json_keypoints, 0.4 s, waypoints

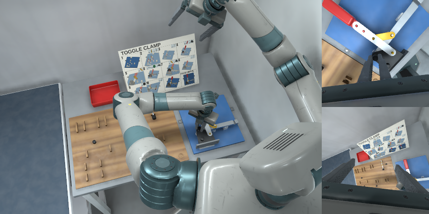R 683 221 557, 23 43 -87, -2 -89 -45, 128. L 507 108 84, 0 0 -100, -39 -92 0, 17. Camera -100 211 1292, 50 8 -86, 13 -99 -1
{"right": {"points": [654.6, 169.6, 661.8, 684.4, 287.3, 590.1, 681.0, 154.9, 524.1]}, "left": {"points": [506.3, 107.4, 203.6, 499.4, 90.8, 83.6, 513.7, 124.7, 83.7]}}

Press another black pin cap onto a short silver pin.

{"right": {"points": [654.7, 169.7, 661.8, 684.4, 287.4, 590.1, 681.0, 155.0, 524.1]}, "left": {"points": [506.0, 107.9, 192.3, 502.2, 98.9, 72.3, 510.2, 117.8, 72.3]}}
